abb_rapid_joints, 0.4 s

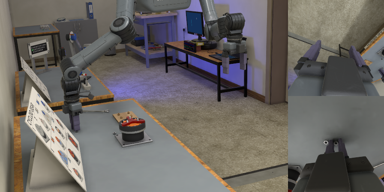R joints 54 23 126 71 61 -25 -99, 169 -635 863, 0 0 -100, -100 -1 0, 18. L joints 30 -12 -28 76 15 -108 16, 539 -4 1080, 0 0 -100, 0 -100 0, 94. Torso joints 634. Base. Camera 1768 -1245 1488, -82 50 -28, 54 84 -7
T_ROB_R: MoveAbsJ [53.6,23.3,126.4,71.4,60.6,-24.9,-99.4], vmax, fine, tool0;
T_ROB_R: g_MoveTo 17.9;
T_ROB_L: MoveAbsJ [30.3,-12.0,-28.4,75.8,14.9,-108.5,16.1], vmax, fine, tool0;
T_ROB_L: g_MoveTo 94.0;
Set_torso [634.0];
Set_base [0.0,0.0,0.0];

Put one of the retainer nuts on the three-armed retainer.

T_ROB_R: g_MoveTo 0.0;
Set_base [-0.2,-0.2,0.0];
